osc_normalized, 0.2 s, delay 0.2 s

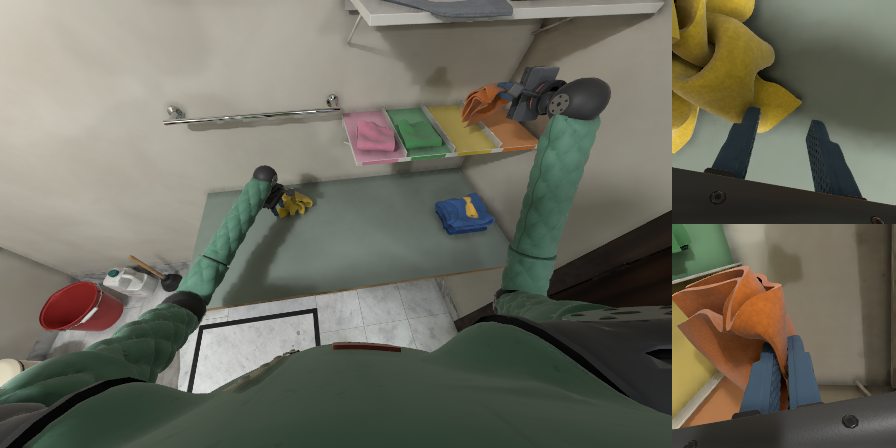R 718 -566 1311, 96 0 -29, 29 0 96, 8. L 802 146 812, 6 -3 -100, -87 50 -7, 40. Base. Head -9 54. Camera 134 -14 1603, 57 -9 -82, -15 -99 0

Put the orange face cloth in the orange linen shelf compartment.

[0.036, -0.251, -0.022, -0.008, 0.024, -0.010, 0.91, 0.000, 0.000, 0.000, 0.000, 0.000, 0.000, 0.27, 0.000, 0.000, 0.000, 0.000, 0.000]
